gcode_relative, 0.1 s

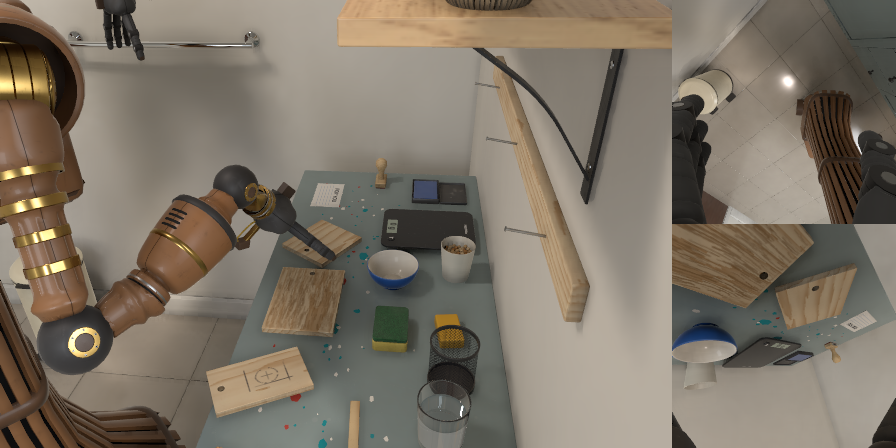R 500 -271 139, 65 20 -74, -9 98 19, 126, tips 0 -102 125, 23 102 129, 0 102 129, -23 102 129. L 435 370 394, 0 0 -100, 0 -100 0, 126, tips 0 76 145, 23 -74 147, 0 -74 147, -23 -74 147. Camera -31 -1119 777, 50 68 -53, 79 -61 -3

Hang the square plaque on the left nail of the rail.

T1 G91 G1 X11.7 Y9.6 Z-4.0 A-1.3 B3.3 C0.7 S126.1
